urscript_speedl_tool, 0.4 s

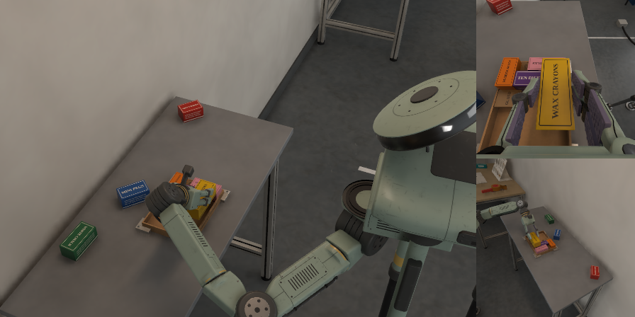R -115 1301 1252, 30 64 71, 92 1 -40, 49. Camera 1404, 0 68 73, 100 0 0

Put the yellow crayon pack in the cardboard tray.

speedl(in_tool([-0.034, -0.001, 0.029, 0.00, 0.00, 0.00]), a=5)
rq_move(169)
